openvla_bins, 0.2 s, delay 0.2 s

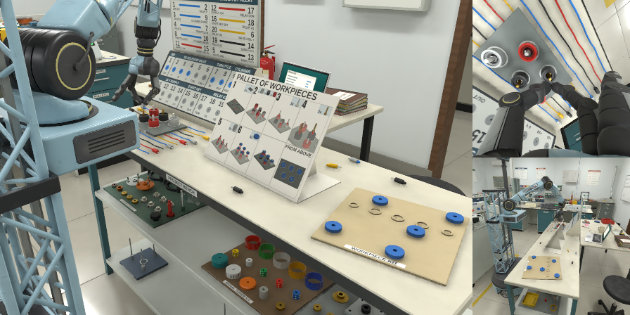R -370 -231 1653, -13 91 40, -99 -13 -5, 0, tips 0 -12 175, 30 105 172, 0 10 177, -30 111 168. Base. Camera 566, -1 -91 -41

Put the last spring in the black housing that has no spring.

128 129 129 128 128 128 0 128 128 128 128 128 128 128 128 128 128 128 128 128 128 128
